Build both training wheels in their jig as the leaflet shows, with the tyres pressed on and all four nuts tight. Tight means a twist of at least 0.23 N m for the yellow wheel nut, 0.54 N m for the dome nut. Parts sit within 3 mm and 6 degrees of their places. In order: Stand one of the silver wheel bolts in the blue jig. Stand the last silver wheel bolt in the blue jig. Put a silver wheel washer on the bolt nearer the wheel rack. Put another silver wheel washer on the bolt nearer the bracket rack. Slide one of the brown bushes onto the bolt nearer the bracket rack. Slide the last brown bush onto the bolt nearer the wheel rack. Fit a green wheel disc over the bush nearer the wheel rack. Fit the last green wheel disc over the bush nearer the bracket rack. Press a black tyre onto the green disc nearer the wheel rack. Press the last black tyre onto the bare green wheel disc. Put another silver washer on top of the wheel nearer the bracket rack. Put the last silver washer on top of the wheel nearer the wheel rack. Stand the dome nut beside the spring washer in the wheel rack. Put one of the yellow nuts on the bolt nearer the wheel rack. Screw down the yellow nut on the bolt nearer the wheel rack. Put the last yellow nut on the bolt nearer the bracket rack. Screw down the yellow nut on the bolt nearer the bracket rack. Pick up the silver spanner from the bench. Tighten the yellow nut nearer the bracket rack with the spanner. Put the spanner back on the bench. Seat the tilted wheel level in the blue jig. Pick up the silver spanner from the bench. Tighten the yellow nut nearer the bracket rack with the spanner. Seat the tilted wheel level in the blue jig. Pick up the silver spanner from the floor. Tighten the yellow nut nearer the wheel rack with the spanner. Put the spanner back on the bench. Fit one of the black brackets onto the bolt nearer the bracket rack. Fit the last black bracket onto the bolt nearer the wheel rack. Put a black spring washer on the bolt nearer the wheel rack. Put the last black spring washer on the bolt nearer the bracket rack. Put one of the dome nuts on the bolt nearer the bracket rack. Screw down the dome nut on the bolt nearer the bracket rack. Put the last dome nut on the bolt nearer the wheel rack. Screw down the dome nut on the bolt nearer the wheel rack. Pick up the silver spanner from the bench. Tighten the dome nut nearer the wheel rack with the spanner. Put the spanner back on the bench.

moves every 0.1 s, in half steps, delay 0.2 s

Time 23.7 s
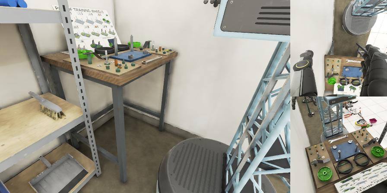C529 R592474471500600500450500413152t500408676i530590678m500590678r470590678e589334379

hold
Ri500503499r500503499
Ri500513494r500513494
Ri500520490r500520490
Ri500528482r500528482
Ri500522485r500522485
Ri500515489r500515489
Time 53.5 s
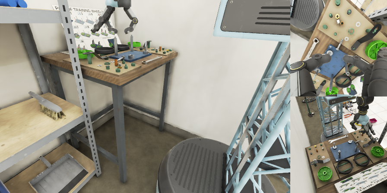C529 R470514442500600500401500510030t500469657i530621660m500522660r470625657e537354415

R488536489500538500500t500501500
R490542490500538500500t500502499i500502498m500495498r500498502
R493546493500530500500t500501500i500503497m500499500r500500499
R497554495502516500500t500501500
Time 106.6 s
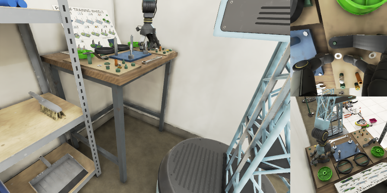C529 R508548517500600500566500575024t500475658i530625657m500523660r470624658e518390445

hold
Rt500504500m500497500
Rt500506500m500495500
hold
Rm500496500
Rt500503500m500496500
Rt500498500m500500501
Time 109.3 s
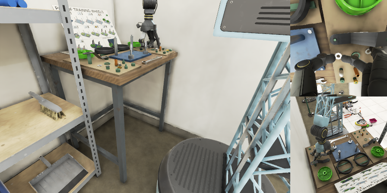C529 R509542517500600500567500575014t500479658i530600674m500517660r470607671e519386442

R499456484
R499432475
R497426473
R496440460500494500500
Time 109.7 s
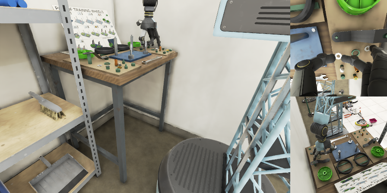C529 R509535514500600500566500575014t500479658i530600674m500517660r470603673e520380438

R490458439500486500500
R487472422498480500500
R484476415498476500500
R488486430498480498500
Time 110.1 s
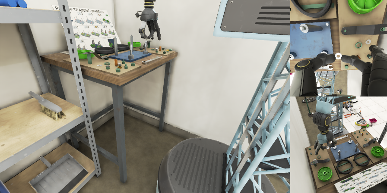C529 R507525503499600500560500580014t500479658i530600674m500517660r470603673e523370427

R490500449500488500500
R494516468498492500500
R497520477498494500500
R498516481
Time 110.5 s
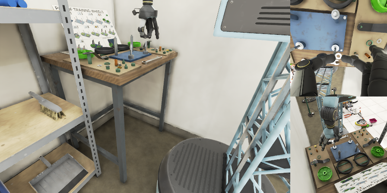C529 R505525492500600500551500586014t500479658i530600674m500517660r470603673e524365422

hold
hold
R502500500
hold
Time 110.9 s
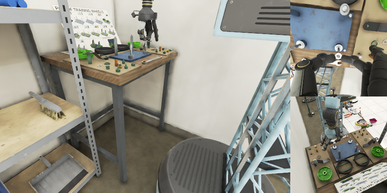C529 R505527489500600500550500586014t500479658i530600674m500517660r470603673e524366422

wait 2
R502504500
R502506500
R502506500
R500506500
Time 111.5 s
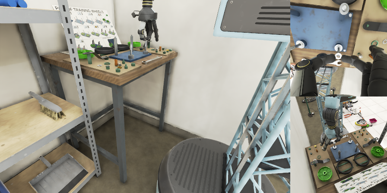C529 R505527489500600500550500586014t500479658i530600674m500517660r470603673e524366422

R500506498
R500508500
R500506500
R500506500
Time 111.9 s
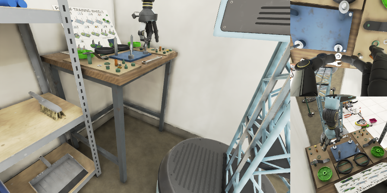C529 R505529489500600500550500586014t500479658i530600674m500517660r470603673e523367423

R500506500
hold
R500502500
hold
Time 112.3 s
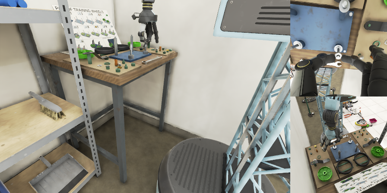C529 R505530489500600500550500586014t500479658i530600674m500517660r470603673e523367424

hold
R500510500
R500518500
R500522500
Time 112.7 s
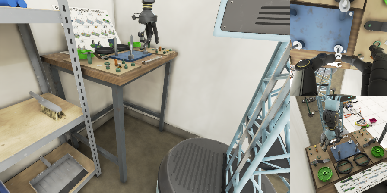C529 R505531489500600500550500586014t500479658i530600674m500517660r470603673e523368424

R500520500
R500512500
hold
R500500500
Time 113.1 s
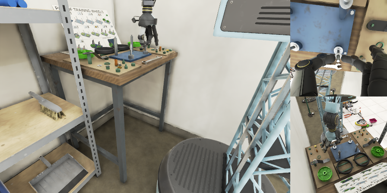C529 R505535489500600500550500586014t500479658i530600674m500517660r470603673e521370426

hold
hold
Rm500497499r500499500
Rt500501500m500499500
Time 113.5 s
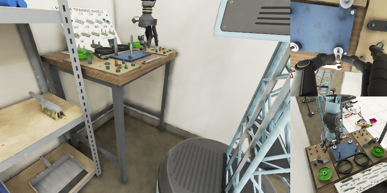C529 R505535489500600500550500586014t500479658i530600674m500517660r470603673e522370426

Rt500499500m500501500r500501500
Rr500501500
Rt500498500m500501500
Rt500496500i500509495m500504500r500507495
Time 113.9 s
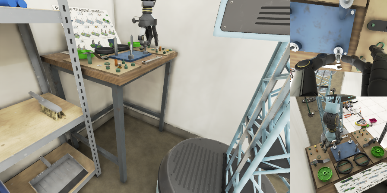C529 R505535489500600500550500586015t500479658i530600674m500517660r470604673e522370426

Rt500494500i500515491m500507500r500513491
Ri500516490r500514490
Rt500497500i500515489r500514490
Ri500511491r500510492
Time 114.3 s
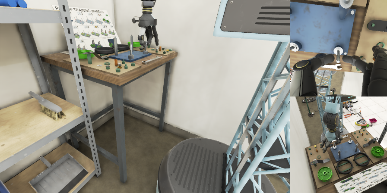C529 R505535489500600500550500586025t500474658i530613666m500523660r470614666e522370426

hold
Ri500504496r500502498
Ri500502498r500504496
hold
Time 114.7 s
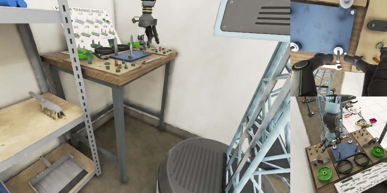C529 R505535489500600500550500586028t500473658i530623658m500525660r470621660e522370426

hold
R500482500i500501500
R500462500
R500450500
R502448500500496500500
R509438506500484500500
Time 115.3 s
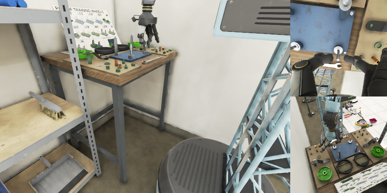C529 R505530489500600500550500586028t500473658i530625656m500525660r470621660e523367423

R517430507500472500500
R515448507500478500500
hold
hold
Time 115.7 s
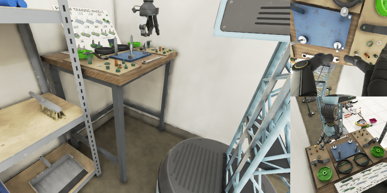C529 R507517490499600500539500592028t500473658i530625657m500525660r470621660e530360418

hold
hold
Rt500498503m500502503
Rt500485513m500516513
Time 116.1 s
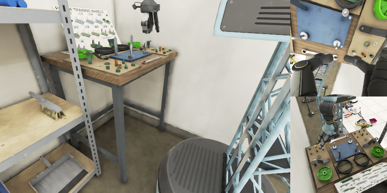C529 R507516491500600500537500593028t500473658i530625657m500525660r470621660e530360418

Rt500463521m500540520
Rt500443516m500551516
Rt500448506m500545506r500503497
Rt500469499
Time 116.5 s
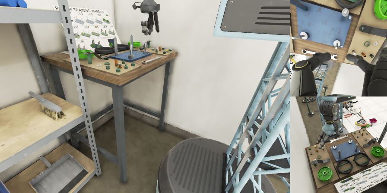C529 R507516491500600500538500593075t500452674i530625657m500550677r470621660e530360418

Rt500485497m500516497
Rt500494498r500503497
Rt500496499m500505499
R504500503500492500500t500502500m500496500r500505496
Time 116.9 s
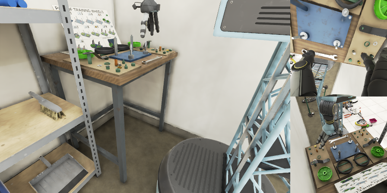C529 R507516491500600500538500593152t500410677i530625657m500587679r470620661e530360418

R509500508500476500500t500506500m500491500
R514498513500464500500t500510500m500488500
R515498515500460500500t500510499m500489499
R515500515500462500500t500509499m500490499
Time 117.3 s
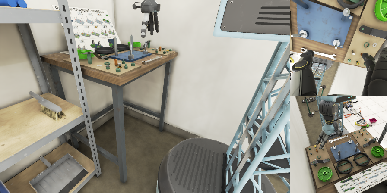C529 R508516492500600500527500596147t500413677i530625657m500583679r470622660e532359420

R515500515500462500500t500508500m500490500
R515500515500462500500t500507500m500490500
R515498515500460500500t500507500m500489500
R513500515500460500500t500507499m500488500
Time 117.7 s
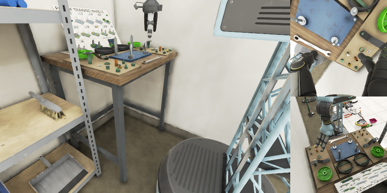C529 R511516495500600500500500600123t500423676i530625657m500570678r470623659e537359424

R515500515500462500500t500508499m500488500
R516500513500462500500t500508499m500488500
R516498513500460500500t500509500m500488500
R515498515500460500500t500509500m500488500
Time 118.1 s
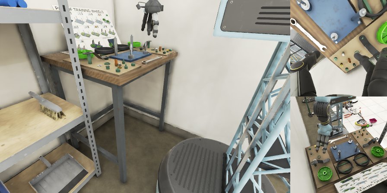C529 R514516498500600500472500596101t500432676i530625657m500556678r470623659e541359428

R515500515500462500500t500509500m500488500
R515500515500462500500t500510500m500488500
R513500515500462500500t500510500m500488500
R515500515500462500500t500510500m500488500
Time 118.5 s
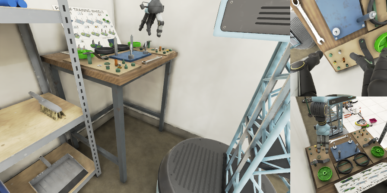C529 R517516501500600500446500584078t500441676i530625657m500542678r470623659e546359431

R513500515500462500500t500510500m500488500
R517500516500460500500t500511500m500495500
R516500513500460500500t500512500m500496500
R516502513500462500500t500512500m500498500
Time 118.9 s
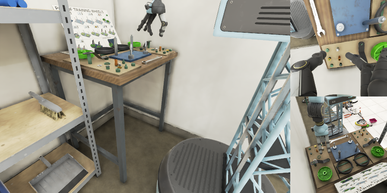C529 R520516504500600500425500566053t500452676i530625657m500528678r470623659e550360435

R515500515500462500500t500512500
R515500515500460500500t500512500
R515500515500460500500t500502499i500499501m500495499r500501499
R516508520500462502500t500501500i500500499m500499500r500502498
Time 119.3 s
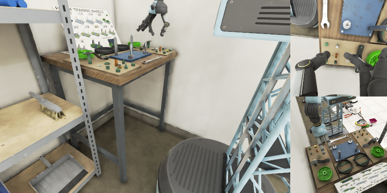C529 R523516507500600500409500542038t500465676i530625657m500526678r470623659e555360438

R519522526501464504500t500502500
R524532531501464504500t500501500i500501499m500501500
R526536532501462504500t500504499i500501499m500495498r500500499
R526536532501462506500t500502500i500504496m500501500r500502498
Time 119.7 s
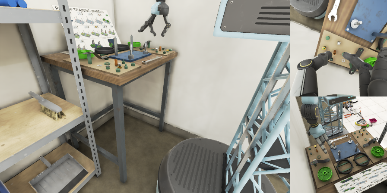C529 R527519512499600500401499516032t500468676i530621660m500524678r470622659e561363444

R526536532501464506500t500501500i500503497m500499500
R522536525499472504500t500503500i500501499m500497500r500502498
R509538514t500502501i500504496m500502501r500505496
R501540504500496502500t500502500i500504497m500499500r500504497
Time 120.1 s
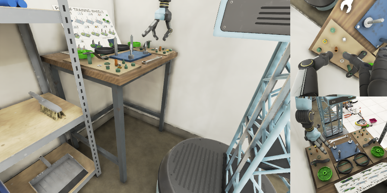C529 R532527518496600499401495490029t500470675i530620661m500523677r470620661e568369453

R500540500i500505496m500504501
R502540498502500500500i500505496r500503497
R500540498r500502498
R498532498
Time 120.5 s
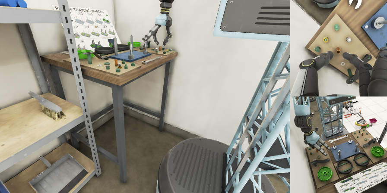C529 R533535519495600499401494486028t500472676i530623658m500523678r470623658e568374458

hold
R500502500
hold
hold
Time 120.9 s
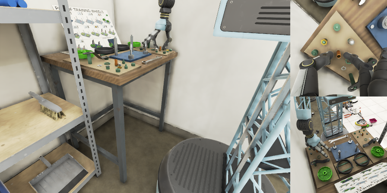C529 R532540519495600499401495486029t500473675i530625657m500525678r470624657e567376460

Rt500501500m500498500
R498502500t500504500m500496500
Rm500495500
Rt500504500m500495500
Rt500504500m500495500
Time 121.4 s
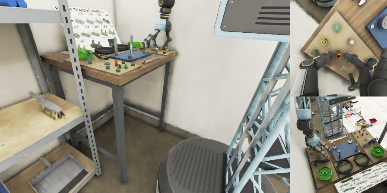C529 R532540519495600499401495486025t500474675i530625657m500523678r470624657e566376460

Rt500504500m500495500
Rt500504500m500495500
Rt500504500m500495500
Rt500504501m500495500
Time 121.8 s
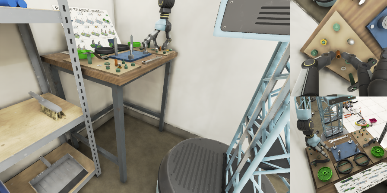C529 R532540519495600499401495486015t500479675i530625657m500517678r470624657e566376460

Rt500499500m500498499
Rt500503499i500497502m500494497r500498502
Rt500506497i500493506m500489495r500493506
Rt500508497i500493506m500488495
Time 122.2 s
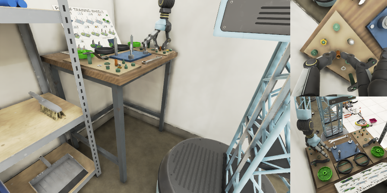C529 R532540519495600499401495486011t500480676i530624657m500514678r470624657e566376460

Rt500508497i500492506r500492506
Rt500508497i500492506m500488496r500492506
Ri500492506r500492506
Ri500492505r500492505
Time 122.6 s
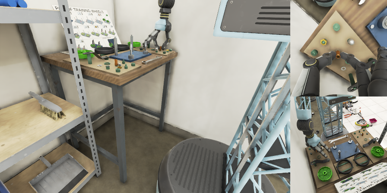C529 R532540519495600499401495486009t500481675i530615665m500513677r470615664e566376460

Ri500492505m500488495r500492505
Ri500492505r500492505
R500494500i500492505r500492505
R500482500i500492504r500492504
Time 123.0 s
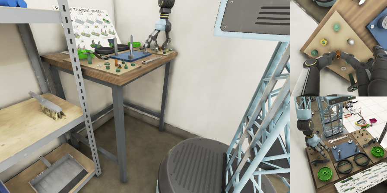C529 R532540519495600499401495486009t500481675i530606671m500513678r470606671e566376460

R502474498e499484485
R502472498
R497464495500498500500i500496501r500496502
R488450489500494500500
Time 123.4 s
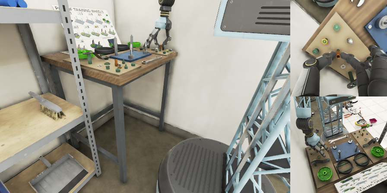C529 R532536519495600500401495486009t500481675i530598675m500513678r470598675e566374457

R483438484500492500500
R481436482500490500500
R475448473498488500500
R461468460498484500500
